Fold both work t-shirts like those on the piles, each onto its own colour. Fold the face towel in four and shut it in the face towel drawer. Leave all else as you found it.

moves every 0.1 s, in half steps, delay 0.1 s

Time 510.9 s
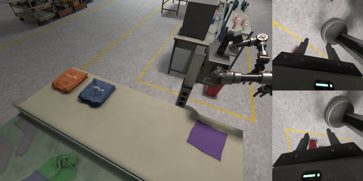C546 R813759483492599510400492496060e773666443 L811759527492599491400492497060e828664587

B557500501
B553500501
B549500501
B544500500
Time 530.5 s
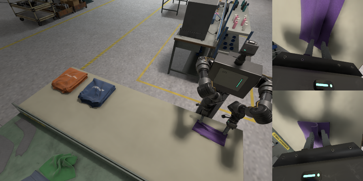C546 R660789432476587456550550571025e637689439 L703789402468587462548550572025e714689383

R509468513525500483500 L510466515525500483500
R504464507527500480500 L504462509528502481500
R503462501527498480500 L502460506529502483500
R503468501523498485500 L499466503524502486500
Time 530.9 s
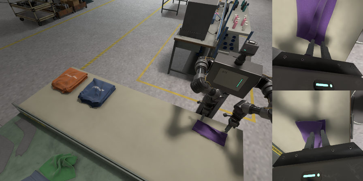C546 R661781433489596474554528579022e620681446 L705781404480596480553528580022e733679373

R500476500517498489500 L498474501518500488500
R502486499510500493500 L500486500510500493500
hold
hold
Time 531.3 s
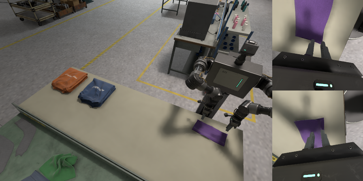C546 R661779433492598480555521581022e615678449 L705778404484598486555521581022e739675371

hold
R488496510500498500500 L492498503502494499504
R471490521503496501503 L483494504504484499503
R452484532506494501500 L471492507506474498500
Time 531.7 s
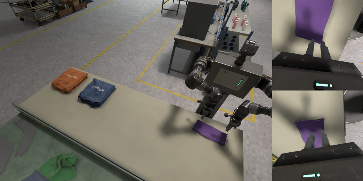C546 R658777436492598481554520582025e612678451 L703778405485598487549519585025e738674371

R439482538507492503500e448474541 L462492511508468497500
R437480542507492503500e443472547 L458492513508464494500
R440480540507492503504e448474549 L460490512507464496504
R443482537508490502500 L460492512508464497500
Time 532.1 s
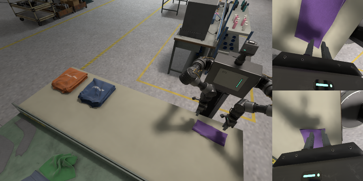C546 R647774443492598485549517585029e602673460 L696776407491599489530514594028e731672375

R444484532508490502500 L461496514508464497503
R448484530507490500500 L461498514506464498500e468498516
R451486527504490499500 L461500514507464500500e469500518
R455488527504490499500 L462500515507462500500
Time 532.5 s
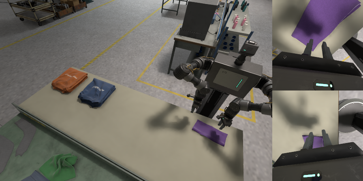C546 R636771449493599489543513589029e591670472 L688776409494599492505509600031e725672378

R460490524504490499503 L465502516507462500505
R464490519504492499500 L465504516506464498500
R468490516504492499500 L466504513506464498500
R468488516504490499500 L462504515506462498500
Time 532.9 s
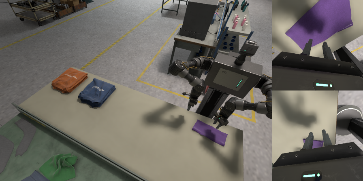C546 R629769453494599491537511592032e585669481 L681777413497600495479504598036e719674381

R468490516504490499500 L462506515506462498503
R468490516503490501500 L462508518506464498500
R466490518504488499500 L462508518504464499500
R464488519503486498500 L457508519502462499500
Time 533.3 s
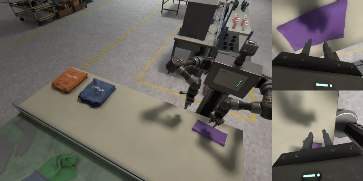C546 R622767457495600493530508595032e580668490 L673778416499600499454501589039e714677384

R461490521503486498504e478492553 L457510519502462499500
R453490524503484498500 L454512518502462499500
R447488525506480498506 L453514519500462500504
R441488527508474497500 L450524519500462500500
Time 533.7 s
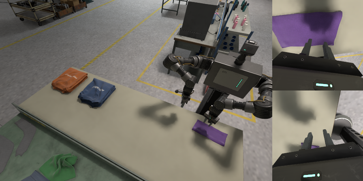C546 R613764461497600496518505598038e575667502 L664780420500600500432500574041e707682389

R438488529508470497500 L448532520501464502500
R443490526505474497500 L454532518501472502497
R457492521503478498500 L464524514498478501500
R477496513 L479512509
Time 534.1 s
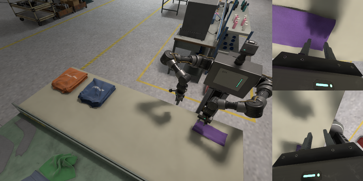C546 R601762467501600499499501600038e572668514 L654786424500600500418500557040e700688395

R493498504501496502505
hold
hold
R500500500500500500497
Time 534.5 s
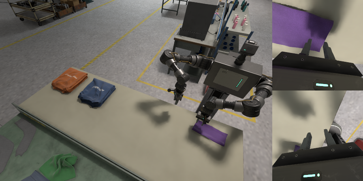C546 R601762467500600500499500600043e572668515 L654787424500600499418500557040e700689396

hold
hold
hold
hold
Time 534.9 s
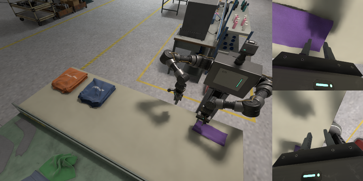C546 R601762467500600500498500600040e572668515 L653787424500600499418500557040e700689396

hold
hold
R500498500
hold
hold
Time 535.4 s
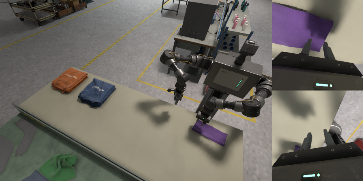C546 R601762467500600500499500600040e572668515 L653787424500600499418500557040e700689396

hold
L498512501
L496526505
L498532504
L498532501
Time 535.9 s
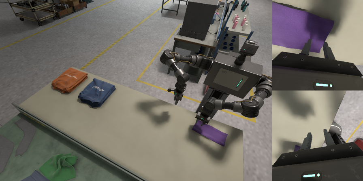C546 R601762467500600500499500600040e572668515 L653791424500600499418500557040e699692397

L500532500
L501532502e494520506
L501520502e496508505
hold
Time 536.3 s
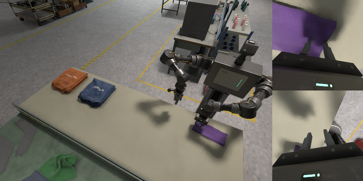C546 R601762467500600500498500600040e572668515 L653796424500600499418500557039e698695398

hold
hold
hold
L503508501502500499493
L504508499502500499490
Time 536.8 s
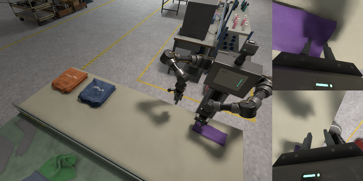C546 R601762467500600500498500600040e572668515 L653796424500600499418500557039e698695398

L505508497
L505508497501498502490
L507508496
R501500497 L507508496500500500494
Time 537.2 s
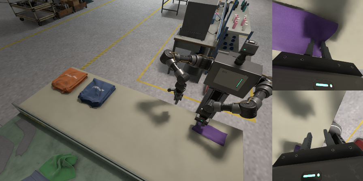C546 R601762467500600500499500600040e572668515 L654796424499600500417500556024e699695397

L507508496
L507510496500500500494
L508510494
L509508496502500499495
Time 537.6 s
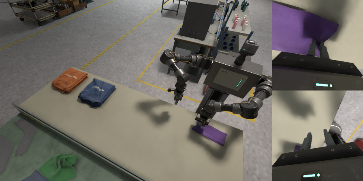C546 R601762467500600500499500600040e572668515 L654796424499600500417499556014e700695396

L511508495501500497500
L508508494499500498496
L508508494
L507508496
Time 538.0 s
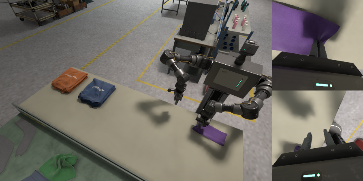C546 R601762467500600500499500600040e572668515 L655796423499600499417500556005e700695395

L508508494
L508508494
L507508496502500499490
hold
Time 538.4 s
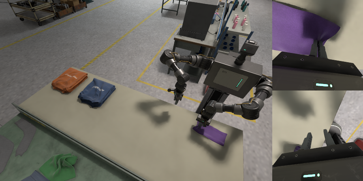C546 R601762467500600500499500600040e572668515 L656796422499600500417499556004e701695394

hold
L505492497499500498500
L508476494
L512464492500500500500
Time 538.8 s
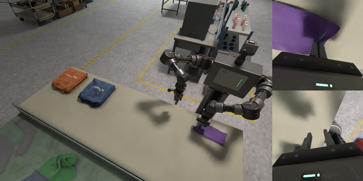C546 R601762467500600500498500600040e572668515 L657793422500600500417500556004e701693394

L513458491502500503500
L518460491503500505500
L518464488504500507500
L513478491
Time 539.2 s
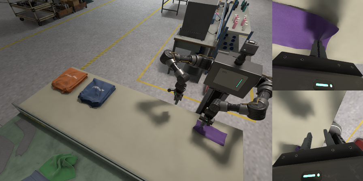C546 R601762467500600500498500600040e572668515 L660786420496600501417496556004e707688389

R500500500 L505492497
hold
hold
hold
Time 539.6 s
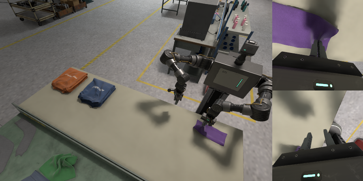C546 R601762467500600500498500600040e572668515 L660785420496600502417495556004e708687388

L502500499501500502500
L500502500
L493512504498500497500
L487522509496500493500
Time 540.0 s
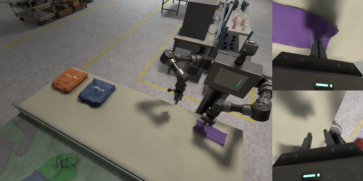C546 R601762467500600500499500600040e572668515 L660786420496600502417495556004e707688388

L483530511496500493500
L485534510497500495500
L487536506
L493532504
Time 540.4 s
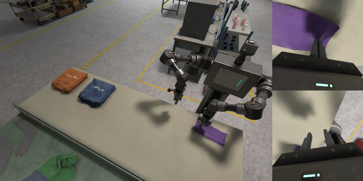C546 R601762467500600500499500600040e572668515 L657792422500600500417500556004e702693393

L497522502
hold
hold
hold
L498502504502500503514
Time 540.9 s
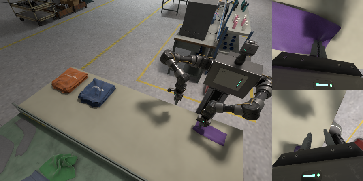C546 R601762467500600500498500600040e572668515 L656795422500600500417500556004e701695394

L496502505504500507517
L493502507504500507500
L492502506504500507524
L490502507
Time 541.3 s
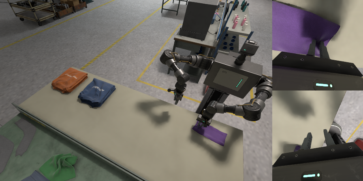C546 R601762467500600500498500600040e572668515 L655795423496600502417496556028e703696393

L492502506502500503511
L490502507
L489502505502500503511
L488500508
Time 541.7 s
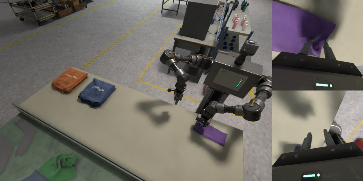C546 R601762467500600500499500600040e572668515 L653795424494600503417493556050e702696393

L490500507501500502510
L488500508
L488500508501500502500
L492500506
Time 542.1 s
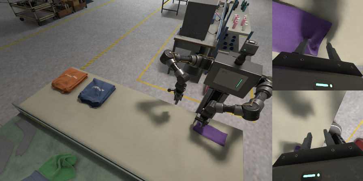C546 R601762467500600500499500600040e572668515 L651795426493600504418492556064e701696394

hold
L498502501
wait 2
L505502497500500500488
L510504493500500500475
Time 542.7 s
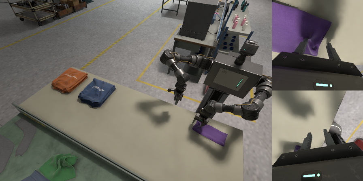C546 R601762467500600500498500600040e572668515 L651795426493600504418492556064e701696394

L513504491e504494492
L512502492499500498500e507492496
L508502494
hold
